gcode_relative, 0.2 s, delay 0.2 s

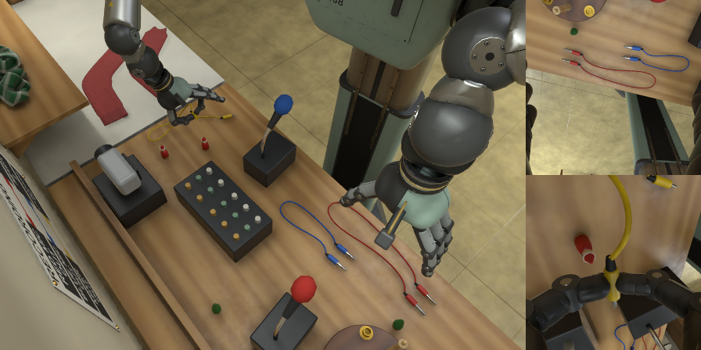R 271 -363 118, -30 27 -91, -92 18 35, 3, tips 0 -12 128, 23 79 144, 0 9 130, -23 84 142. L 418 246 446, 0 0 -100, 0 -100 0, 126, tips 0 76 145, 23 -74 147, 0 -74 147, -23 -74 147. Base. Camera 737 265 1004, -41 -34 -85, -63 78 -1

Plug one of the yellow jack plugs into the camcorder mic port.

T1 G91 G1 X25.4 Y3.0 Z0.3 A0.9 B3.7 C-12.6 S0.0
T1 M100 (ring) 0.0 -3.7 1.4
